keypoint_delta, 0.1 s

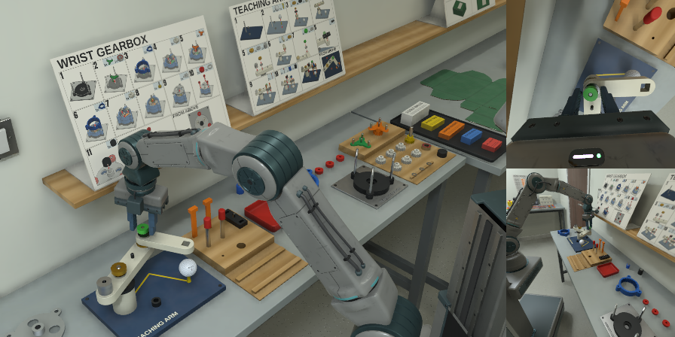R -259 828 1051, -8 99 9, 97 10 -24, 37. Base. Camera 989, 0 54 84, 100 0 0

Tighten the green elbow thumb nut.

R500501500501502470500497529 B500500500
